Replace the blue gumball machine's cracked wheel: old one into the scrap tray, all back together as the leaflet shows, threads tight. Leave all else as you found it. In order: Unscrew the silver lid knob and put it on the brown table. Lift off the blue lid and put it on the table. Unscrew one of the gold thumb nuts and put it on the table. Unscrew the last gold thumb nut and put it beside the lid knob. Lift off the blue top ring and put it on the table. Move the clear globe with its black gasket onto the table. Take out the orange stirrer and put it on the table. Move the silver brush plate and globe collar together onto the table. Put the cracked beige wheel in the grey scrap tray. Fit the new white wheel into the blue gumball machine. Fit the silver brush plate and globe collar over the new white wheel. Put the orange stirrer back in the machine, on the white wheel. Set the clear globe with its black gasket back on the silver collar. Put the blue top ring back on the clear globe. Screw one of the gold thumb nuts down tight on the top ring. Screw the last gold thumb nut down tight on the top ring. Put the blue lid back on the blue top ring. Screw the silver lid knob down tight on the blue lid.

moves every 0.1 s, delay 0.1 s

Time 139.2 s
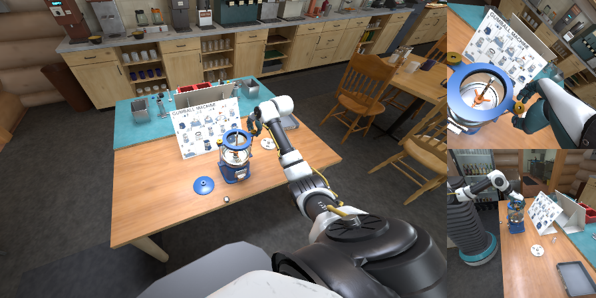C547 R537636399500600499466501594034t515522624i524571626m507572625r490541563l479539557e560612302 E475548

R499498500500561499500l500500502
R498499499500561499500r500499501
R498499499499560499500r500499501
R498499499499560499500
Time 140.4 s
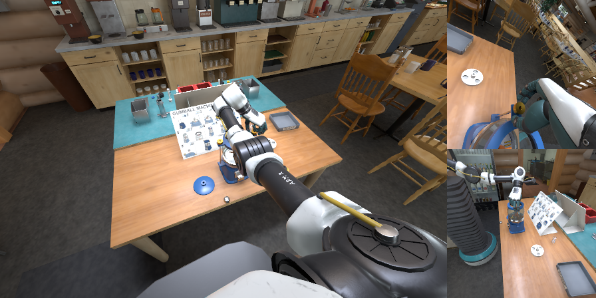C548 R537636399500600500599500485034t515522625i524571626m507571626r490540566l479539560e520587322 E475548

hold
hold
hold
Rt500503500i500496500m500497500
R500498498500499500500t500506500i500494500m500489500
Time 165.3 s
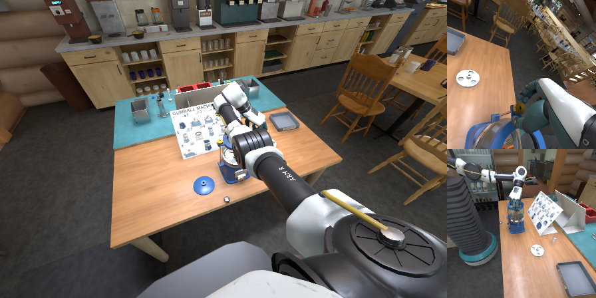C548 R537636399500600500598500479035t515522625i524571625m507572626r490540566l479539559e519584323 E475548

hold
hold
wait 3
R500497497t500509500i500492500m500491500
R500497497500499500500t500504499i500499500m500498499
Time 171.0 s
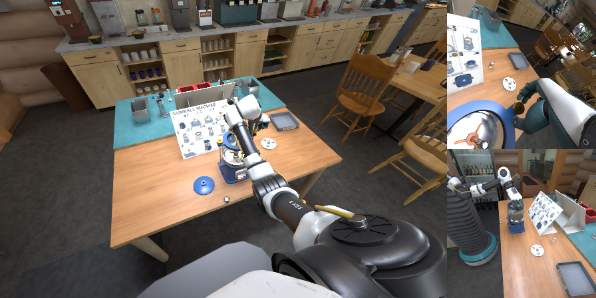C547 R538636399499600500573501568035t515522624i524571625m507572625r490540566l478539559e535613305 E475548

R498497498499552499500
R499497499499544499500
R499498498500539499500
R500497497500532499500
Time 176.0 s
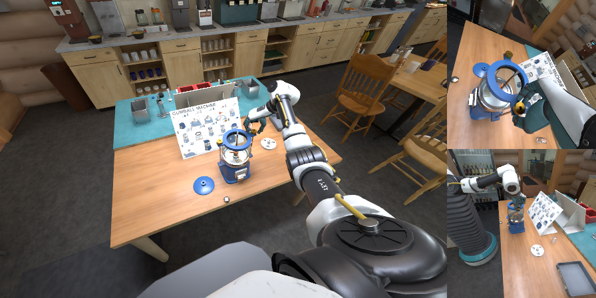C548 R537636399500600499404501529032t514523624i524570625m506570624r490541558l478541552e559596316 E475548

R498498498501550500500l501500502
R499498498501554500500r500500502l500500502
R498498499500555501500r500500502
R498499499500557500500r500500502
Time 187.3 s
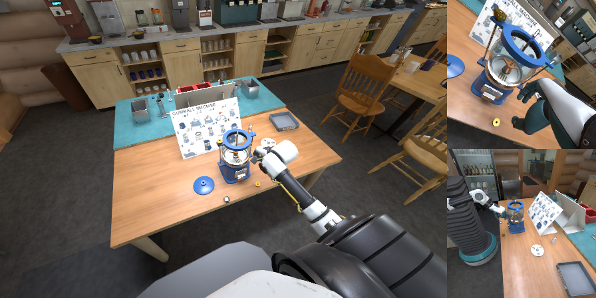C547 R543656368501600501474499596037t515521624i524573625m506573625r490540566l478539559e580619271 E475548

R491440503499504500500
R487444504500505500500
R481447507500506500500
R470458511500506500500
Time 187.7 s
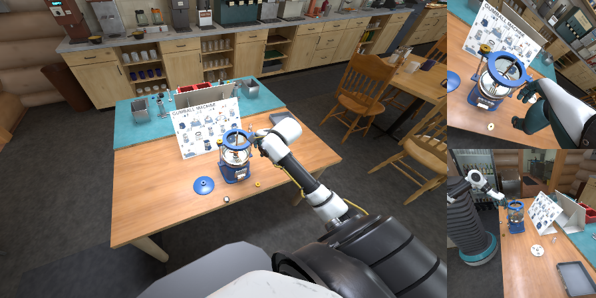C547 R539633369501600501480499598037t515521624i524573625m506573625r490540566l478540559e581615280 E475548

R459472514499505500500
R450484517499505500500
R445493519499505500500
R444500519500505500500
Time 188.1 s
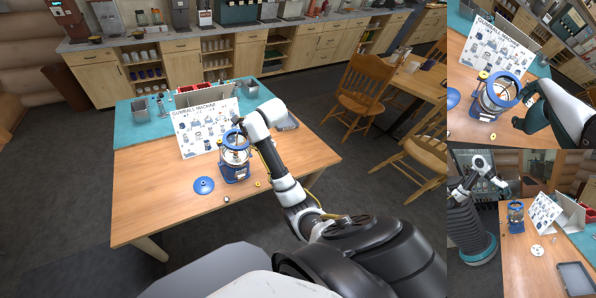C547 R526621374500600500488500599037t515521624i524573625m506573625r490540566l478540559e552621291 E475548

R446508518500504499500
R454512515500504499500
R466513510
R479510505501502500500
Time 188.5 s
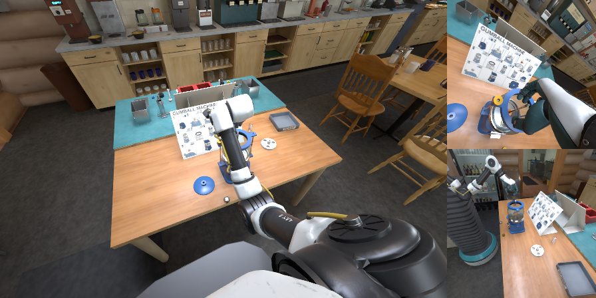C547 R506623382500600499494501600037t515521624i524573625m506573625r490540566l478540559e523619294 E475548

R490504502
hold
hold
R500499498
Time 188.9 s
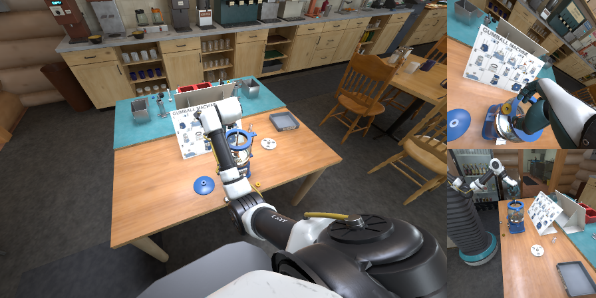C547 R500626384500600500495500600037t515521624i524573625m506573625r490540566l478540559e518618293 E475548

hold
R496505498
R491511499
R489516499
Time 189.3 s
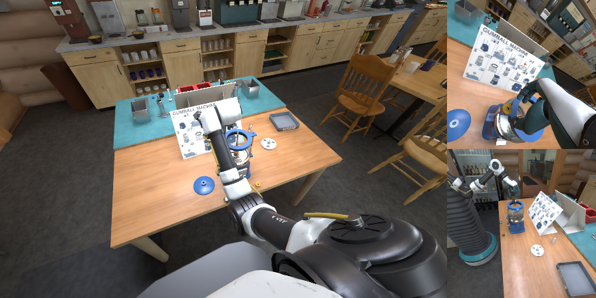C547 R500627383500600500495500600037t515521624i524573625m506573625r490540566l478540559e518618293 E475548

R491516499
R494515498
R497514498
R499509498
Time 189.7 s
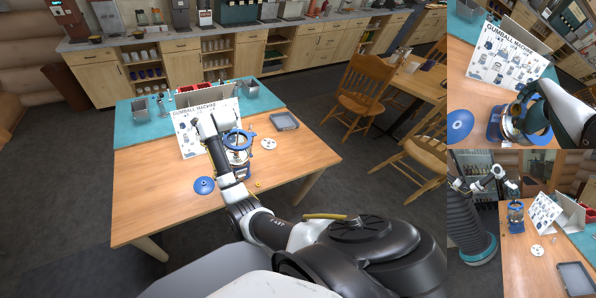C547 R497634383500600500495500600037t515521624i524573625m506573625r490540566l478540559e516620290 E475548

R499503499
hold
hold
hold
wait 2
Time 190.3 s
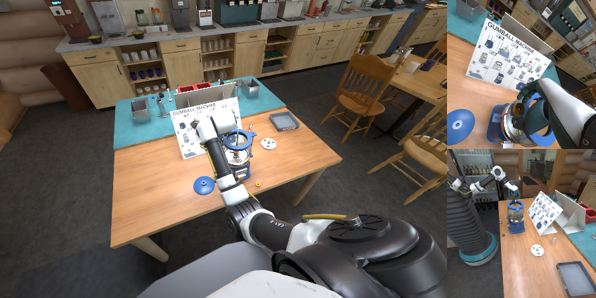C547 R496636384500600500495500600037t515521624i524573625m506573625r490540566l478540559e516620289 E475548

R500498498
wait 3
Rt500510500i500490500m500490500
R500498498500499500500t500512500i500488500m500488500
R500498498500498500500t500511500i500489500m500489500
R500498498500498500500t501505498i499499499m500500499
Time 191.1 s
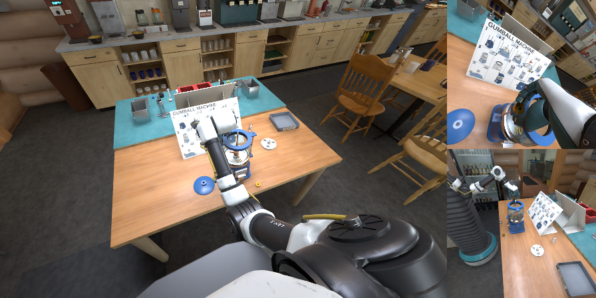C547 R497636383500600499495501600022t515527625i524564626m506564625r490540566l478540559e516620289 E475548

R500499499500498500500t501514495i499497498m500497497r500500497l501500498
R500499499500498500500t502524491i498492496m500492495
R499498500501498500500t502524491i498490496m500490495l501500497
R499497500501495500500t502525491i498488496m500489496r500500497
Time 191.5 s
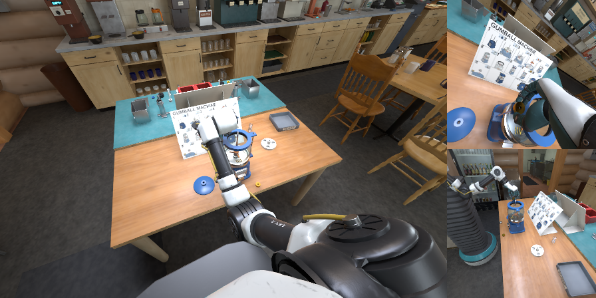C547 R497636383500600499492501600019t515530624i523564625m506564624r490540563l479540557e517621289 E475548

R499497500500476500500t503525491l500500498
R499498500500456500500r500500497l500500498
R499498499500451500500r500500497l500500498
R499497499501459501500l500501498
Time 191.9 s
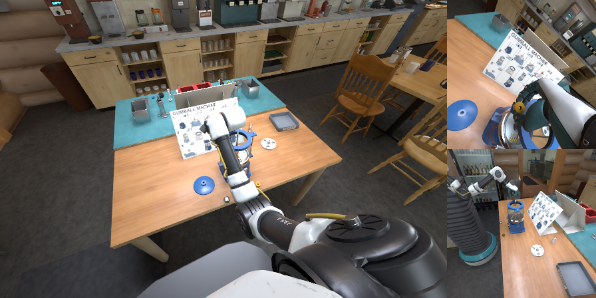C547 R497636383501600499456501590018t516530624i523563624m506562624r490540560l479540555e523621292 E475548

R499497499500476501500t501525490i499488496r500501497l500501498
hold
Rt501525491l500501498
Rr499501499
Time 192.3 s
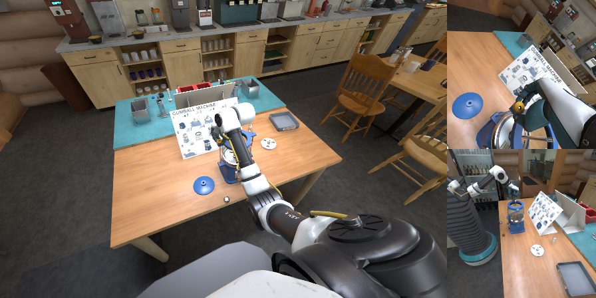C548 R497636383500600499433501574018t516530624i524564624m506563624r491541557l479541553e531619296 E475548

hold
R498498499501487500500t501523492i498489497m499491497r499501499
R498498499500465500500t501521493i498490497m499492497r500501499
R498498499500447500500t501520493m500493497
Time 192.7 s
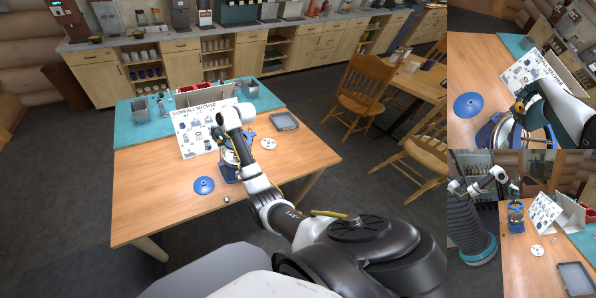C547 R497636383501600500425501567018t515530624i524563625m506562624r490542556l478542551e532619297 E475548

R499499499500439501500i499491497r500501499
R499499499500441501500t501519494
R499498498499445501500i499492498m500494498
R498499498499450500500t500518494
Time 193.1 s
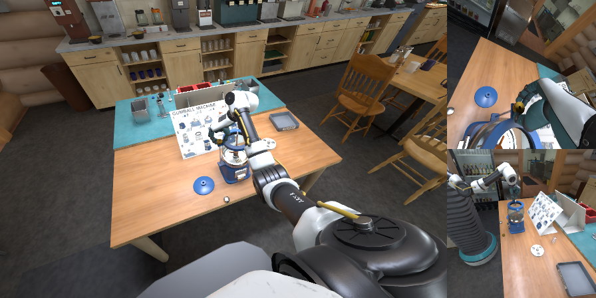C548 R496636383501600500400501495018t515530624i524563625m506563624r490543556l478542551e535608310 E475548

R498499498500460500500
R498499497500470500500
R499499497500483500500
hold
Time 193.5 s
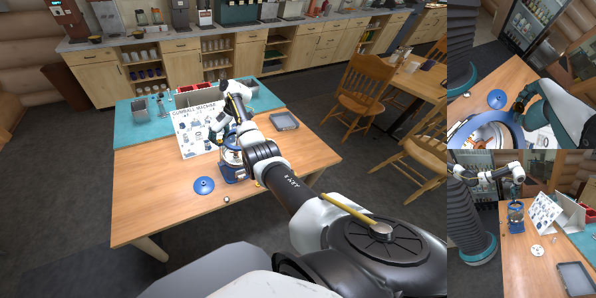C548 R497636383500600500414500448018t515530624i524563625m506563624r490543556l478542551e527593320 E475548

hold
hold
Rt500510498i499495499m500497499
R499499498500504499500t500501500i500499500m500499500
R499499498500516499500t500498500i500502500m500502500
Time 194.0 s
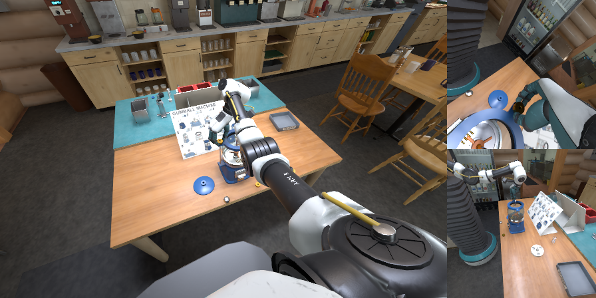C548 R497636383500600500416500445019t515530624i524564625m506563624r490543556l478542551e525590321 E475548

R500499498500530500500t500497500i500504500m500504500
R500500497500539500500t500495500i500507500m500507500r500499502l500499502
R501499497500548500500t501495500m500507500r500499504
R500499498500556500500t500496500m500505501l501498505
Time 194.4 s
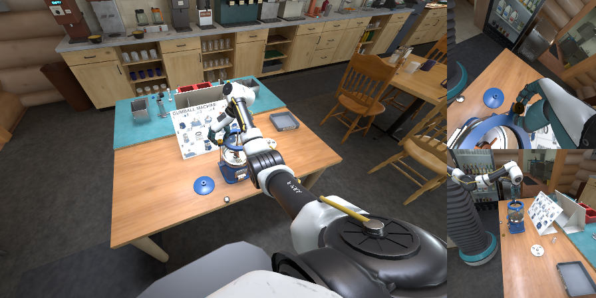C548 R497636383500600500403500475027t515525624i524567625m506567625r490542556l478541551e532601315 E475548

R500498498500561500500t500498500r500499506l500499503
R498498498500562500500
R498498499501562500500r500500504l500500502
R498499499501562500500r500500502
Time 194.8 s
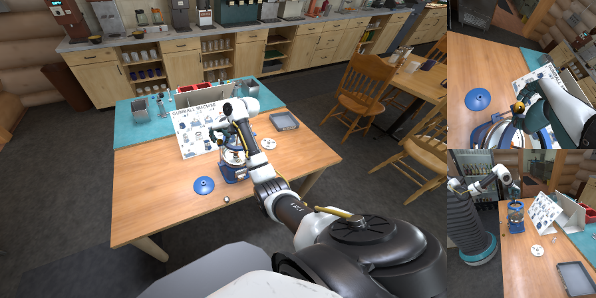C547 R497636383500600499414501550035t515522624i524571625m506572625r490541562l478540556e535616301 E475548

R499499499500562500500r500500502
R499499499500562499500l500500502
R500499499500562498500
R499499499500563498500r500499501
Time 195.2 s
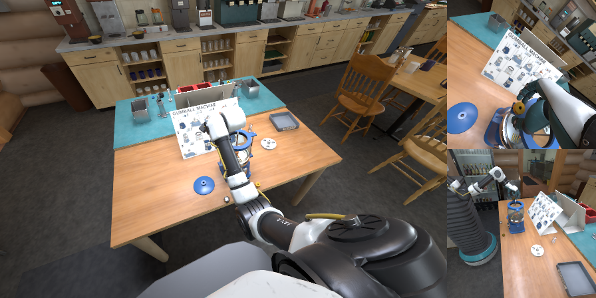C547 R497636383498600499479500598035t515521624i524571625m506572626r490541565l478540558e521621290 E475548

R499499499500563498500l501500501
R498498499500563499500
R499498499499562499500
R499498499499562499500
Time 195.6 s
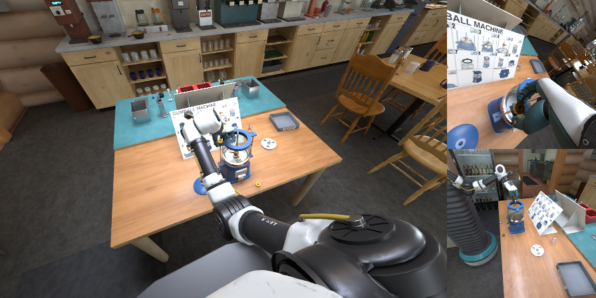C547 R497637383498600500558501581035t515521624i524571625m506572626r490540566l479539559e506615291 E475548

R500497499499554498500
R500497498500544498500
R501497498500527499500
hold
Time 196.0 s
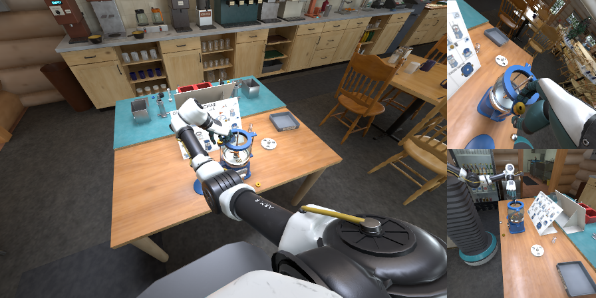C548 R497637383500600500598500522035t515521624i524571625m506572626r490540566l479539559e500601303 E475548

hold
R499498498
hold
hold
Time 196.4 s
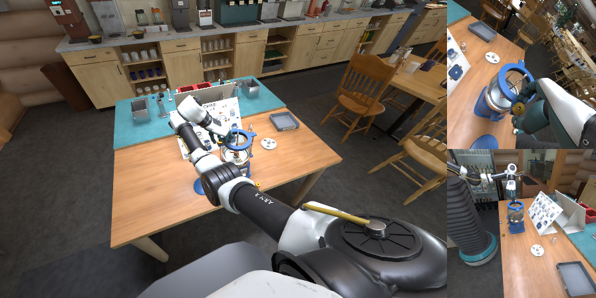C548 R497636383500600500599500511035t515521624i524571625m506572626r490540566l479539559e500598305 E475548

hold
R499499499
hold
hold
hold
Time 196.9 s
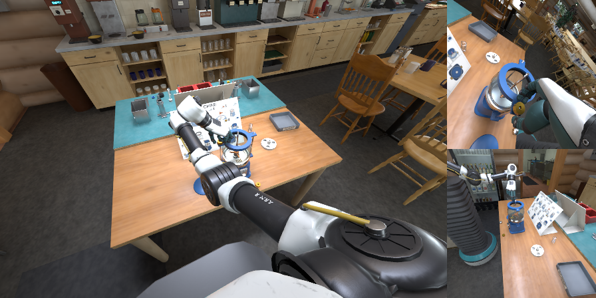C548 R497637383500600500599500512035t515521624i524571625m506572626r490540566l479539559e500598305 E475548

Rt500511500i500490500m500489500
R499498499500499500500t500504500i500499500m500498500
R499498499500498500500t501510498i499495499m500495498r500501498l500500499
Rt500504500i500495500m500498499r500501500l500499500
R499498498500498500500t500503500i500496500m500499500
